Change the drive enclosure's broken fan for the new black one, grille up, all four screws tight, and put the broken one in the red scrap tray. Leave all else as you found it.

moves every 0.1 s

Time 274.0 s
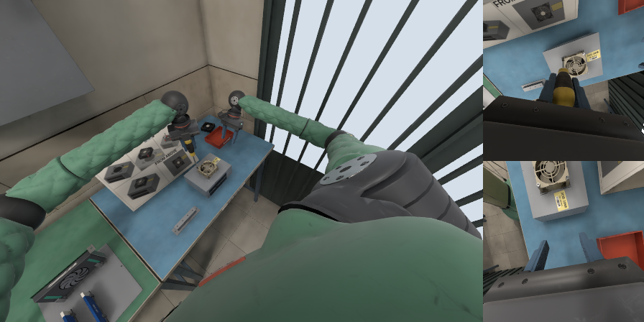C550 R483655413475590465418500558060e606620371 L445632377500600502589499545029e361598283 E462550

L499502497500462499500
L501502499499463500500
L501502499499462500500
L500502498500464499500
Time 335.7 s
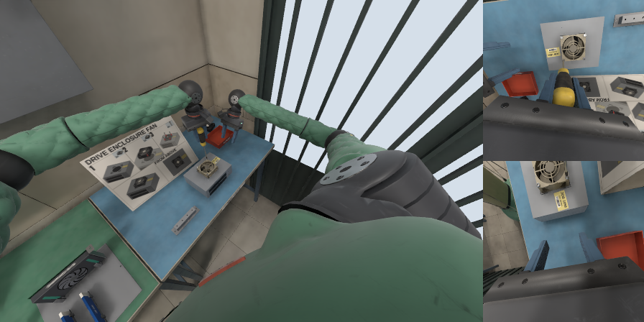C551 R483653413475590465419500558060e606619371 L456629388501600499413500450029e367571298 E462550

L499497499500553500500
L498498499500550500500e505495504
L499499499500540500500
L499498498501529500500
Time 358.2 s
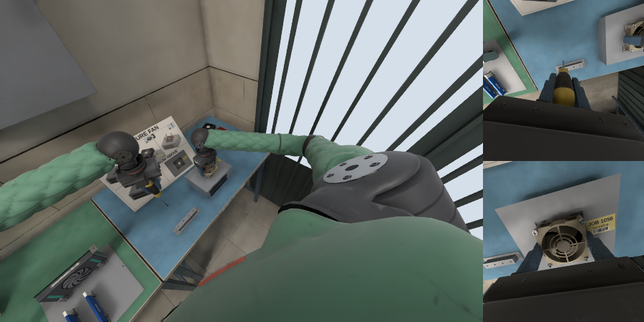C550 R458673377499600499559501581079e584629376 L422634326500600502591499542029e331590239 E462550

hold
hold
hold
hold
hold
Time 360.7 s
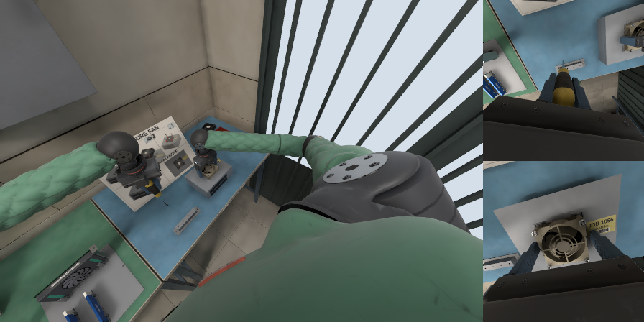C550 R458674378499600500559500581098e584629376 L422634326500600502591499542029e330590239 E462550

R500492498
R500486499
R500481499
R500478499500501500500
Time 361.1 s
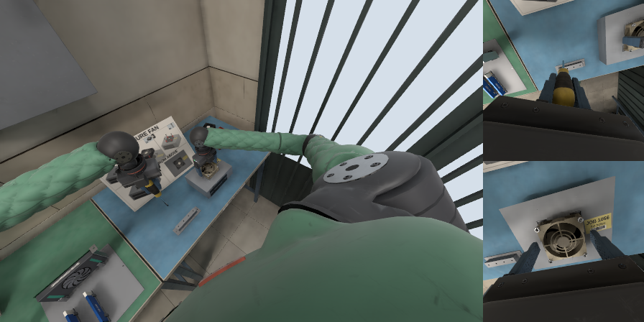C550 R458670378499600500559500581098e584628377 L422634326500600502591499542029e330590239 E462550

R499478500500502500500
R499485504500505500500
R499494506500508500460
R499499507500510500460
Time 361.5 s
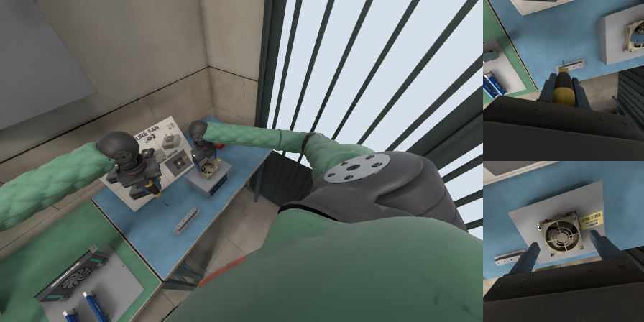C550 R457664379499600500564500577095e583627378 L422634326500600502591499542029e331590239 E462550

R499499507500511500460
R498499507501510500460
R498499506501509500466
R498499506500510500500
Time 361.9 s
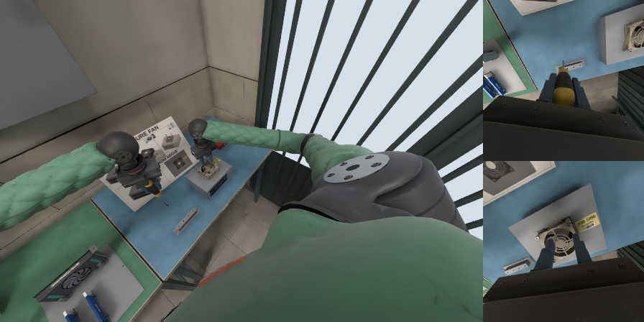C550 R457664383499600501575500566024e582628377 L422634326500600502591499542029e330590239 E462550

R499499507500510500500
R499499508501510500500
R499498507501510500500
R499499507500510500500
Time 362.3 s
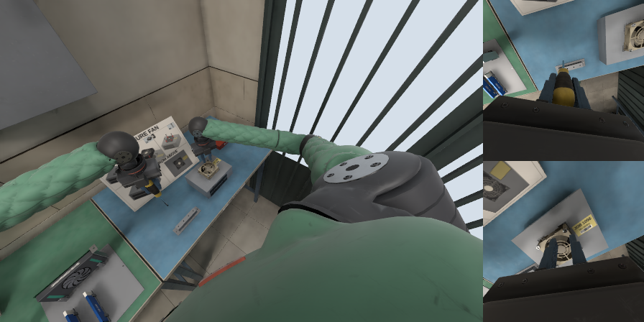C550 R456664387499600501584500554024e581629377 L422634326500600502591499542029e331590239 E462550

R499499507500510500500
R499499506501509500500
R499500504501506500500
R499502501500504500500
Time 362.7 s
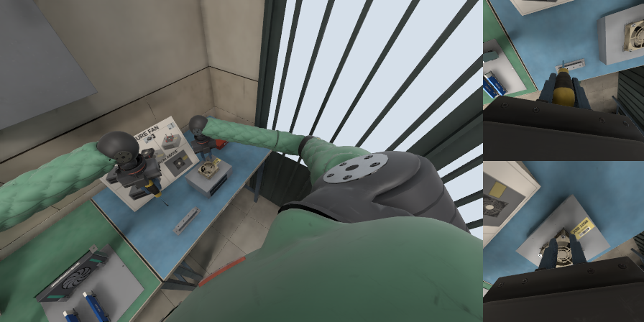C550 R456665390499600502590500543024e581630376 L422634326500600502591499542029e331590239 E462550

R499502499
R500501499
hold
R500499498
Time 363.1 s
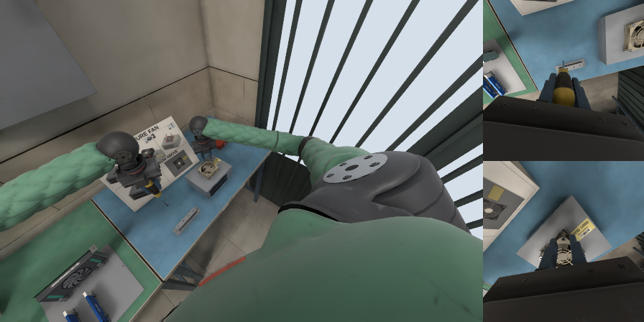C550 R456666390499600501591500541024e580631376 L422634326500600502591499542029e331590239 E462550

hold
hold
hold
R500499499
R500501499
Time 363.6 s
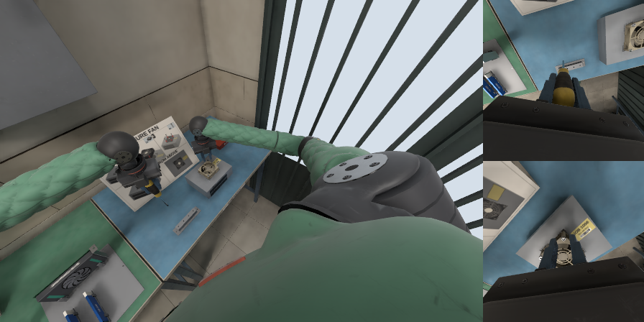C550 R456666390499600501591500541024e580631376 L422634326500600502591499542029e331590239 E462550

R500503499
R500504498
R500504498
R500504499
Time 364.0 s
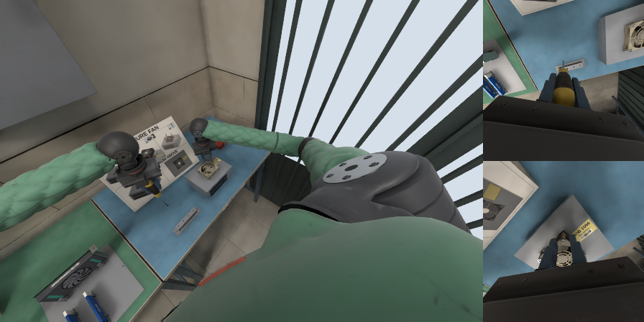C550 R456669390499600501591500541024e581632375 L422634326500600502591499542029e331590239 E462550

R500502499
hold
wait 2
R500499499500500500494
hold
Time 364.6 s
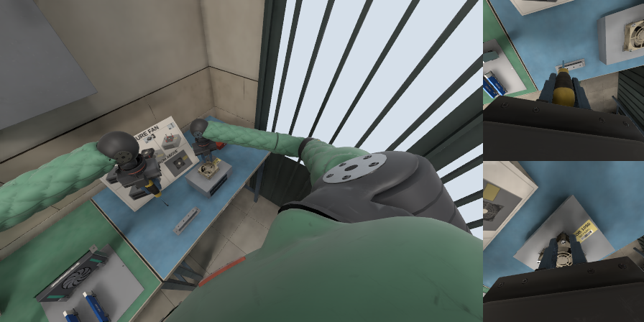C550 R456669390499600501591500541018e581632375 L422634326500600502591499542029e331590239 E462550

R500498499500500500494
hold
R500498498501500500496
hold
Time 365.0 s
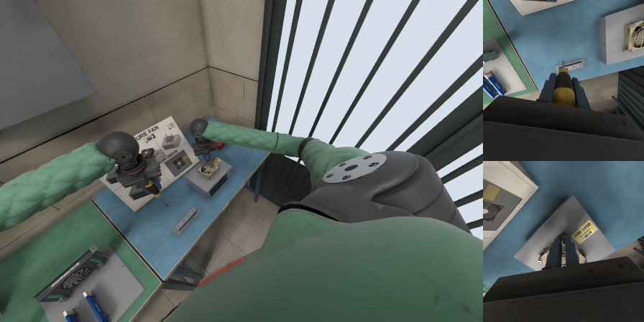C550 R456669390499600501591500541008e581632375 L422634326500600502591499542029e331590239 E462550

R500499498500500500497
hold
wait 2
R500498499
R500498499500499500500
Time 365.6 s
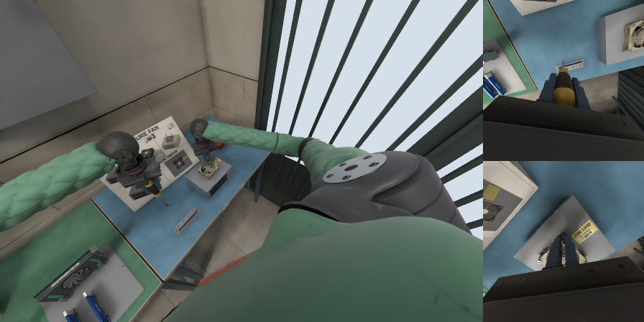C550 R455669390499600501591500541008e581632375 L422634326500600502591499542029e331590239 E462550

R500497498500493500500
R501497498500485500500
R500498499500475499500
R500499499500468499500
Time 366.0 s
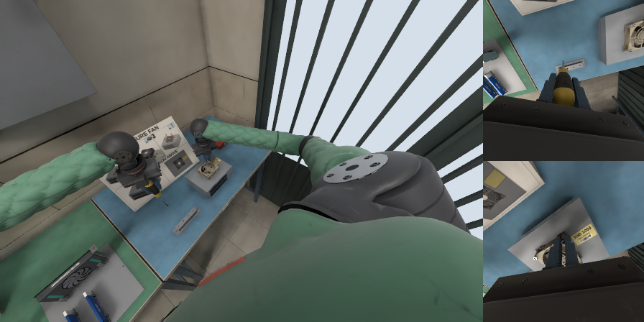C550 R456669390499600501580500560008e581629377 L422634326500600502591499542029e331590239 E462550

R500498499500466500500
R501498498500465500500
R500498499500465500500
R500498499500465500500
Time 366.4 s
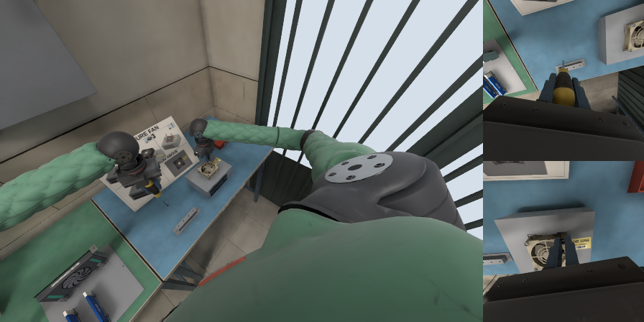C550 R456669390499600501540500592008e582624380 L422634326500600502591499542029e331590239 E462550

R501498499500465500500e496487510
R501498499501465499500
R501498499501465499500
R501498499500465500500
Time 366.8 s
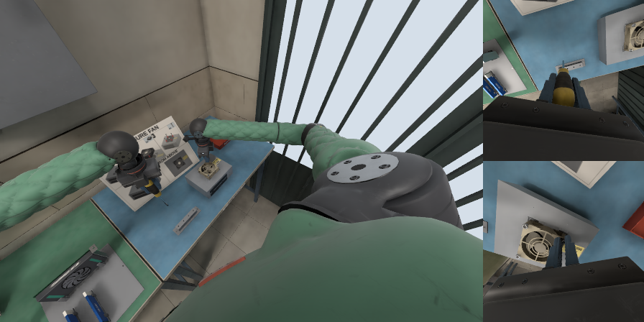C550 R456669390499600500489499599008e583618384 L422633326500600502591499542029e331590239 E462550

R500498499500465500500
R501498499501466500500
R501498499501466499500
R501498500500466499500
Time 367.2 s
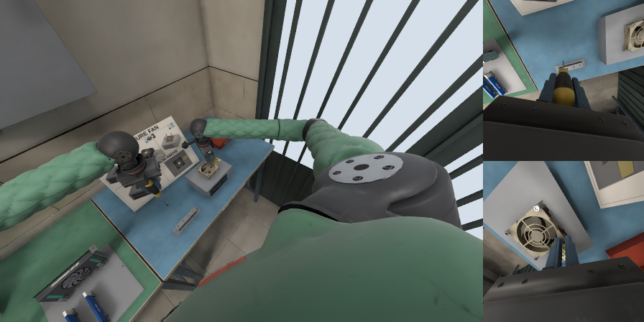C550 R457669390499600500440499580008e583614386 L422633326500600502591499542029e331590239 E462550

R501499500500473499500
R500498500501480500500
R500498500501489500500
hold
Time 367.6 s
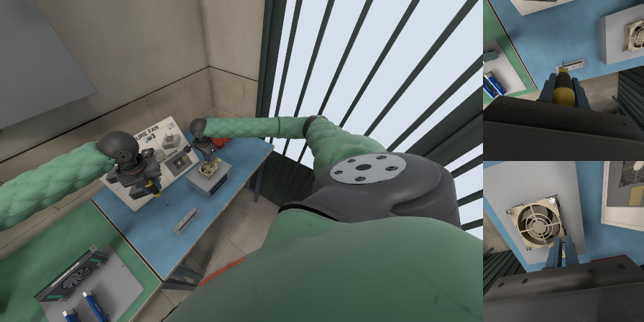C550 R457669390499600500418500558008e583611387 L422633326500600502591499542029e331590240 E462550

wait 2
R501498500
R501497500
R501496500
R500496500
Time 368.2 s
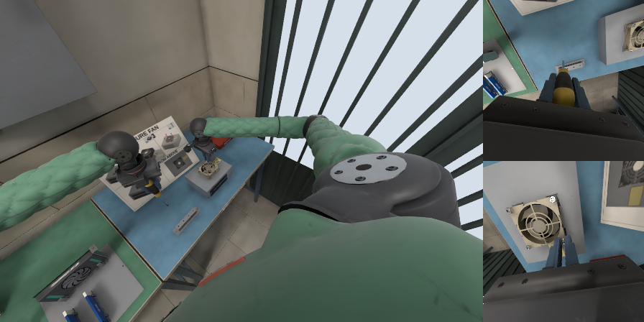C550 R457668390499600500418500558008e583611387 L422633326500600502591499542029e331590239 E462550

R500497499
hold
hold
hold
hold
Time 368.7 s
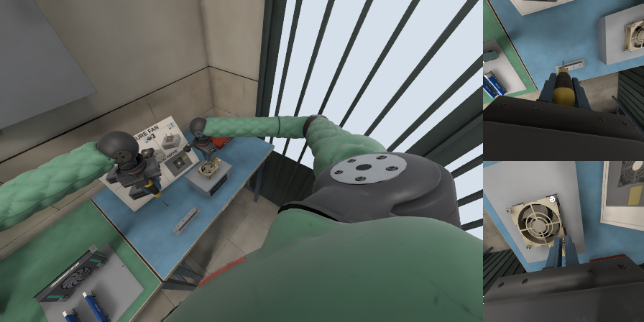C550 R457668390499600500418499558008e583611387 L422633326500600502591499542029e331590239 E462550

R500499498
R500501498
R500502498
R500501499500500500522
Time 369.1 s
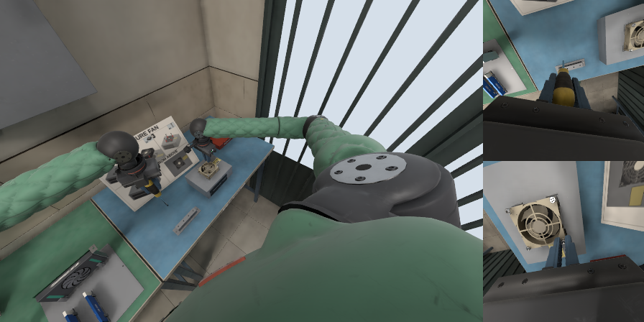C550 R457669390499600500419500558008e583611387 L422633326500600502591499542029e330590239 E462550

hold
hold
hold
hold
R499496498
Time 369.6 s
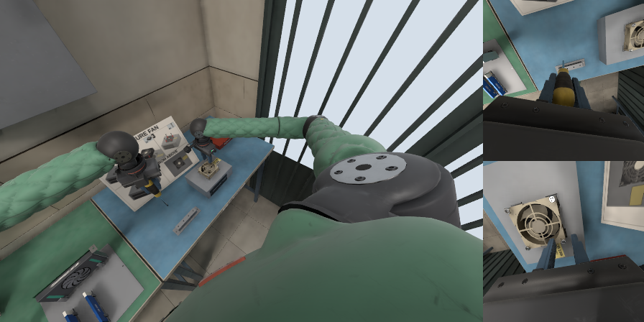C550 R457669390499600500419500558030e583611387 L422633326500600502591499542029e330590239 E462550

R499494498
R500490498
R500487498500500500540
R501489495500500500540
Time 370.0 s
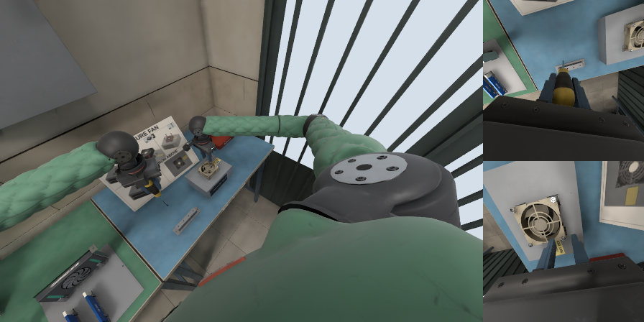C550 R457665390499600500419500558030e583610387 L422633326500600502591499542029e330590239 E462550

R501493490500500500540
R501496486500500500540
R502497485500500500540
R502499484500500500535
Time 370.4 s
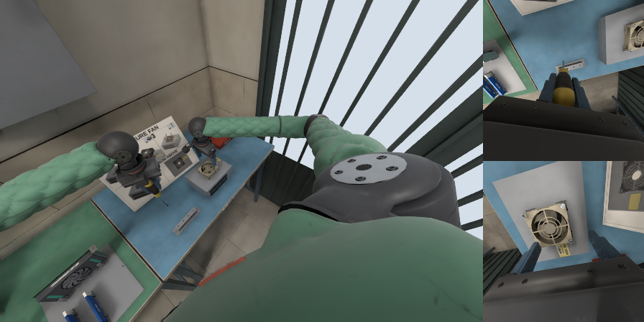C550 R458664385499600500419499558103e583611387 L422633326500600502591499542029e330590239 E462550

R502499484
R502499484
R502499485
R501499488
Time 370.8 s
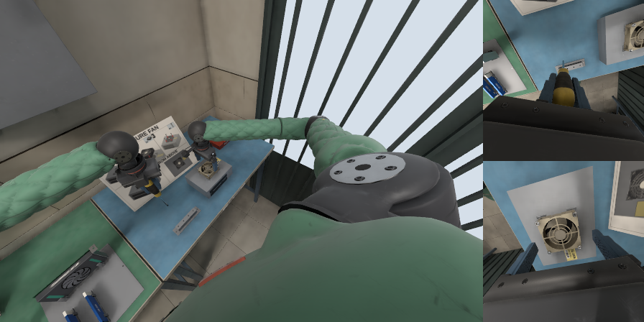C550 R459664379499600500419499558106e584612387 L422633326500600502591499542029e330590239 E462550

R501499493
R501499496
hold
R500498498500501500500
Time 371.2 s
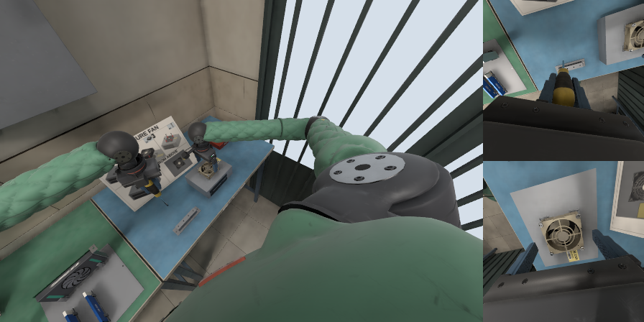C550 R459665378499600500419500558106e584612386 L422633326500600502591499542029e330590239 E462550

hold
hold
R499502499
R499506499
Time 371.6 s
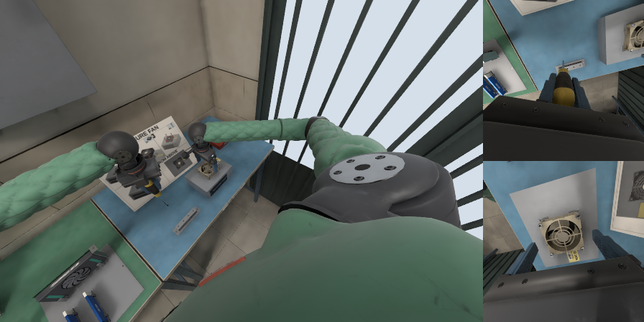C550 R459665378499600499419500559106e584612386 L422633326500600502591499542029e330590239 E462550

R500509499
R501511499500499500500
R501512498
R501512498
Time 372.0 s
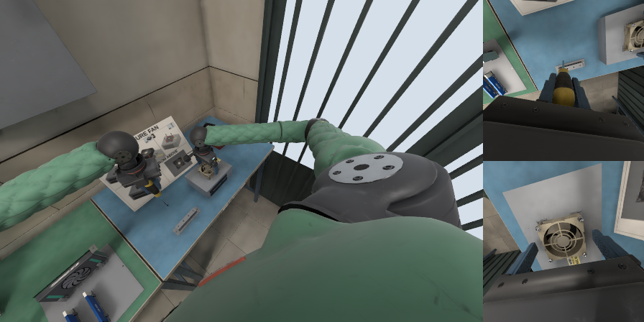C550 R459671378499600499419500558106e584614385 L422633326500600502591499542029e330590239 E462550

R500510498
R500507498500500499500e494502500
R500503498
R500500499500500500500
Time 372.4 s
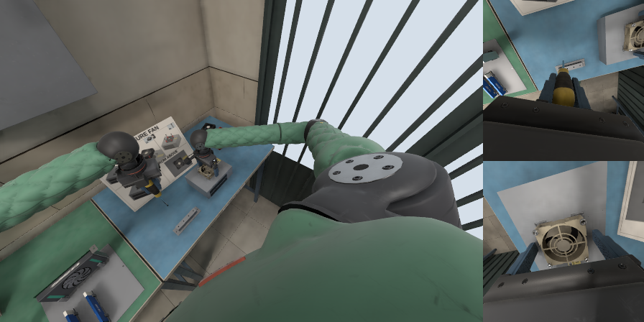C550 R459674377500600499418501558106e584615385 L422634326500600502591499542029e330590239 E462550

hold
R500498499500500500460
R500498499500500500460
R500498499500500500460
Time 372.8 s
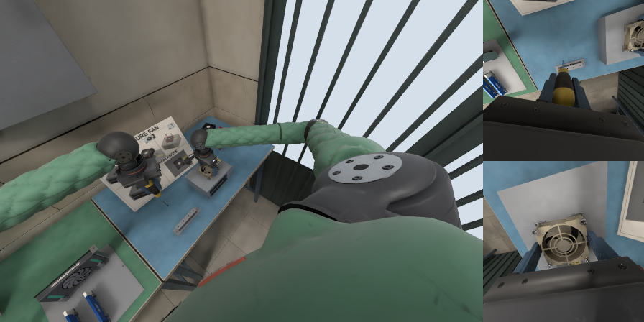C550 R459674378500600499418500558080e584615385 L422634326500600502591499542029e330590239 E462550

R500498498500500500460
R500498498500500500490
R500499498500500500490
R500499499500500500490
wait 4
R500497498
R500495498
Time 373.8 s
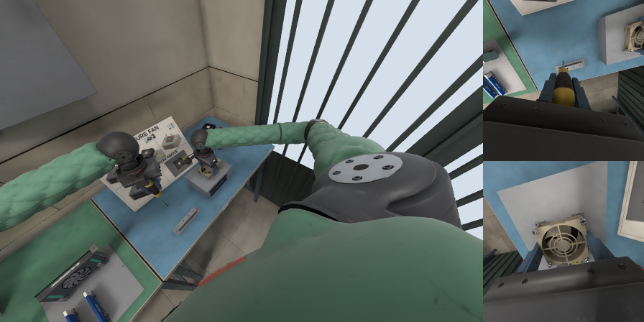C550 R459674378500600499418500558079e584615385 L422634326500600502591499542029e331590239 E462550

R500494498
R500494499
R500493499
R500493498
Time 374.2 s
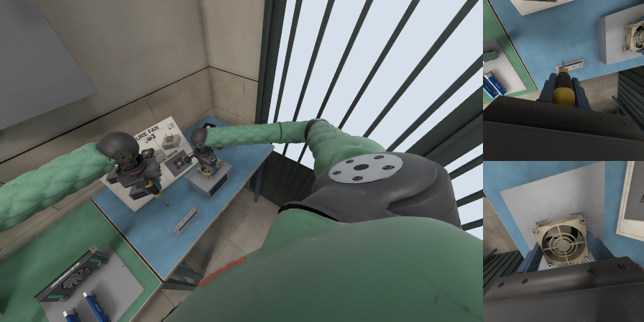C550 R459672378500600499418501558079e584614385 L422634326500600502591499542029e330590239 E462550

R500493498
R500493499
R500493499
R500494498
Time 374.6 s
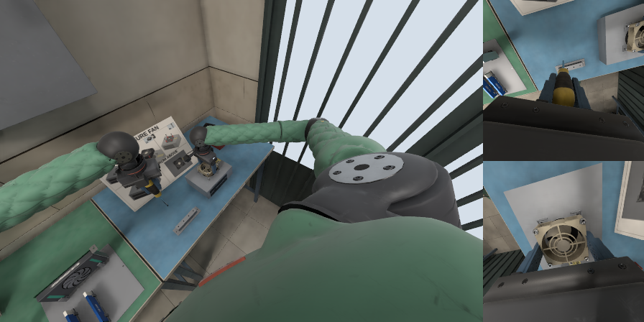C550 R459670378500600498418501558079e584613385 L422634326500600502591499542029e330590239 E462550

R499495498
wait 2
R500498499
hold
R501498499501501500500
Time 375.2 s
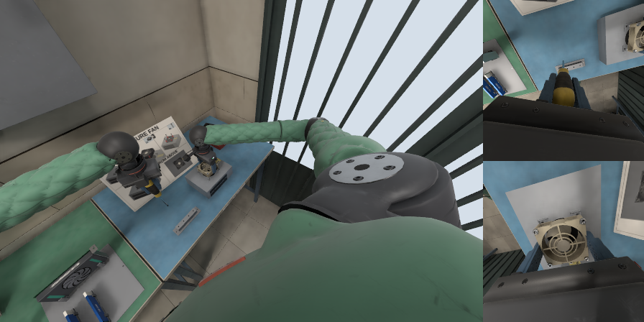C550 R459669378500600498418501558079e584613386 L422634326500600502591499542029e331590239 E462550

R501498500
R502497502500502500500
R503497505500504500500
R504496508500505500500
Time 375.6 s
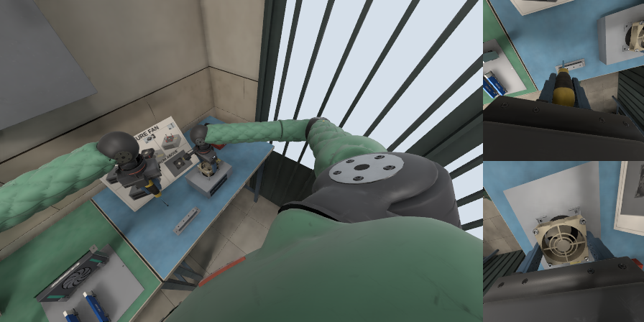C550 R460669379500600499420500561079e585613386 L422634326500600502591499542029e331590239 E462550

R506496511500507500500
R507495514500509500500
R508495516501510500500
R510494519501511500500
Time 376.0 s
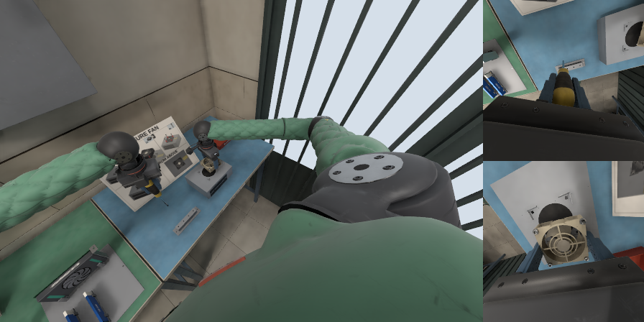C550 R463668385499600499428500570079e588611385 L422634326500600502591499542029e330590239 E462550

R511493521500512500500
R511493521500513500500
R511493521501513500500
R511493522501513500500
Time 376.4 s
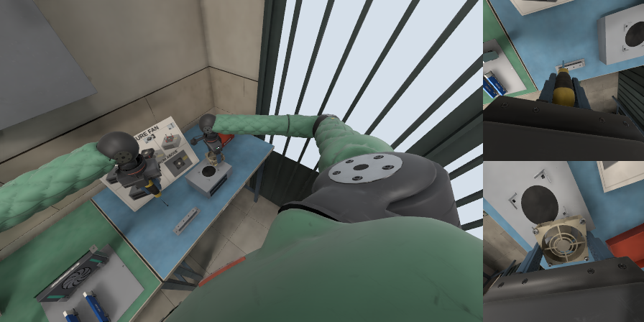C550 R467666395499600499443500582079e593609385 L422634326500600502591499542029e330590239 E462550

R512494523501514500500
R510495522500514500500
R509495523500513500500
R506495522501513500500
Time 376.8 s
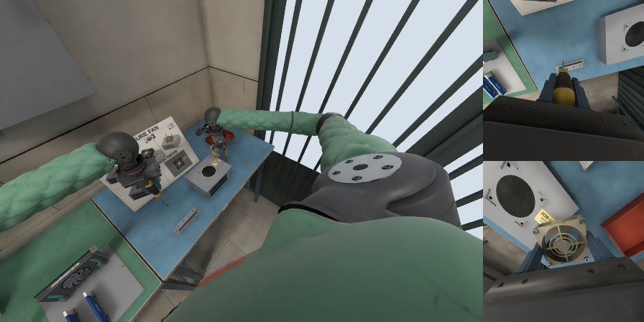C550 R471664405499600500460500592079e596607385 L422634326500600502591499542029e330590239 E462550

R504497523501514500500
R500499523500514500500
R498500524500513500500
R497500524501513500500
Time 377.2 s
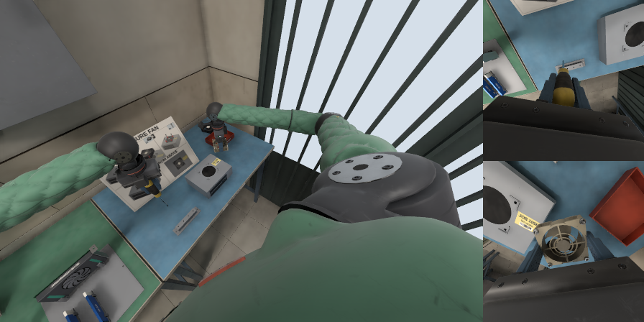C550 R472664415499600500480500598079e594607385 L422634326500600502591499542029e330590239 E462550

R496501524501513500500
R496501524500513500500
R496501524500513500500e482503505
R496501524501514500500
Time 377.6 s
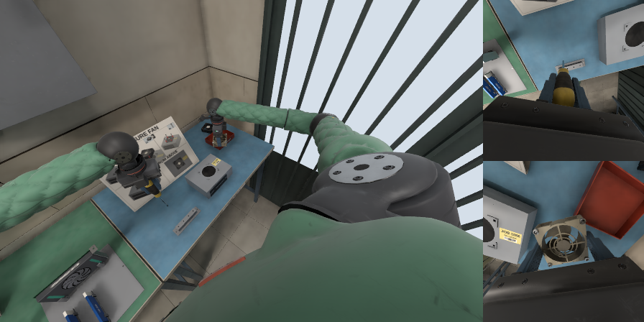C550 R470666426499600500499500600079e590608386 L422634326500600502591499542029e330590239 E462550

R496501523501514500500
R496500523501513500500
R496500524500513500500
R495501524500513500500
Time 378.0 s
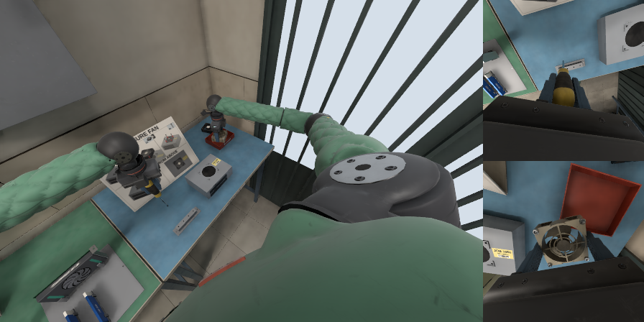C550 R468667437499600500519500598079e585609387 L422634326500600502591499542029e330590239 E462550

R495501523501513500500
R496500523501514500500
R496499523501514501500
R496500524501513500500
